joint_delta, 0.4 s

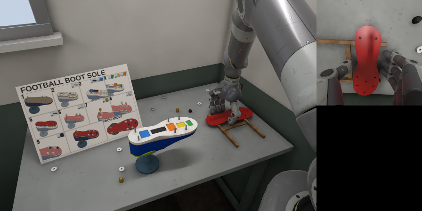R joints 45 60 -18 81 10 49 -52, 411 -534 29, 1 0 -100, 85 -53 1, 74, tips 0 -51 176, 30 46 178, 0 46 178, -30 46 178. Torso joints 805. Base. Camera 190 271 656, 48 -65 -59, -81 -59 -2

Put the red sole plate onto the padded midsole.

R500500500500500500500486t500507500i500492500m500492500r500492500 B500500500
